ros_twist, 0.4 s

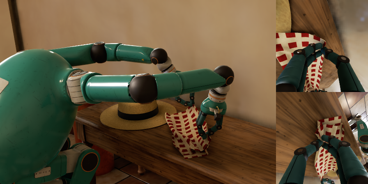R 412 -570 528, -8 28 -96, -77 59 24, 0, tips 0 -6 147, 12 6 147, -12 5 148. L 604 -327 533, 32 -40 -86, 70 -51 50, 0, tips 0 5 147, 12 -7 147, -12 -6 148. Camera -742 -1545 1243, 62 71 -34, 73 -68 -8

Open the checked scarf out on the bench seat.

right_twist: {linear: {x: 0.073, y: -0.056, z: -0.087}, angular: {x: 0.13, y: 0.17, z: 0.00}}
right_gripper: {position: 0.000}
right_thumb: {thumb_x: 0.000, thumb_y: -0.002, thumb_z: 0.001}
right_index: {index_x: 0.000, index_y: 0.004, index_z: 0.002}
right_middle: {middle_x: 0.000, middle_y: 0.004, middle_z: 0.002}
left_twist: {linear: {x: 0.079, y: -0.063, z: -0.091}, angular: {x: -0.28, y: -0.23, z: 0.00}}
left_gripper: {position: 0.000}
left_thumb: {thumb_x: 0.000, thumb_y: -0.003, thumb_z: -0.002}
left_index: {index_x: 0.000, index_y: 0.005, index_z: -0.002}
left_middle: {middle_x: 0.000, middle_y: 0.002, middle_z: -0.001}
